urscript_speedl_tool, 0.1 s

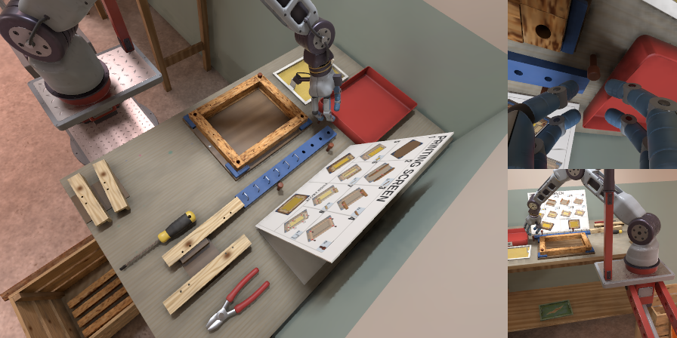R 299 614 505, 44 87 -23, 46 0 89, 27, tips 18 -22 147, 18 22 146, -18 22 147, -18 -22 146. Base. Camera 1505, 9 90 43, 100 -10 0

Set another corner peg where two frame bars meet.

speedl(in_tool([0.000, 0.000, 0.000, 0.00, 0.00, 0.00]), a=5)
rq_move(199)
set_thumb([0.000, 0.000, 0.000])
set_index([0.000, 0.000, 0.000])
set_middle([0.000, 0.000, 0.000])
set_ring([0.000, 0.000, 0.000])
set_base([0.000, 0.000, 0.00])
